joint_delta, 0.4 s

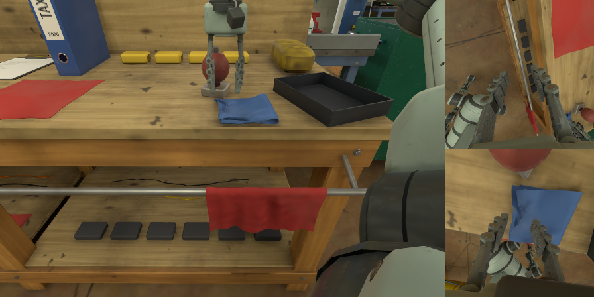R joints 143 67 -128 93 109 -101 66, 495 -432 928, 0 0 -100, -70 -71 0, 45. L joints 134 26 -116 69 -50 80 -98, 651 103 1047, 25 -24 -94, 66 -67 35, 44. Torso joints 230. Camera 131 -62 1108, 58 -58 -58, -70 -71 0

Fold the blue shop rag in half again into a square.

R451554530541466541506483
